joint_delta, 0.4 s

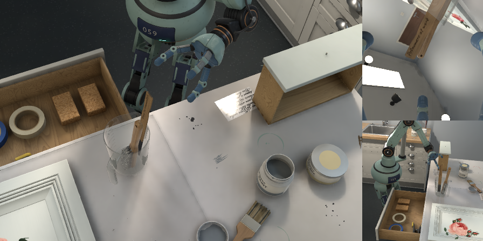R joints -53 21 126 -102 80 58, 447 219 359, 92 -37 -16, 36 93 -5, 133, tips 0 -75 147, 64 38 147, -64 37 147. Torso joints 279. Camera 1131 415 1290, -51 -14 -85, -34 94 5

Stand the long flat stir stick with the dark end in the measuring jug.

done
